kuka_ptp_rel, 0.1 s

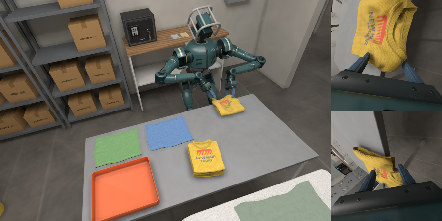R joints 91 46 -104 137 -145 63 7, 425 -70 841, 64 36 -68, -72 -2 -69, 61. L joints 67 47 -84 132 -149 69 -5, 443 78 809, 65 -33 -69, -73 -1 -68, 90. Torso joints 257. Base. Camera 1484 -670 1818, -72 14 -68, 27 96 -9

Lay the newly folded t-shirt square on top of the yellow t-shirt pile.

R: PTP_REL {A1 -0.33, A2 -0.30, A3 -0.03, A4 -0.74, A5 0.01, A6 -0.53, A7 -0.14}
R: GRIP(91.8)
L: PTP_REL {A1 0.59, A2 -0.04, A3 0.38, A4 -0.41, A5 1.02, A6 -0.07, A7 -0.52}
L: GRIP(54.3)
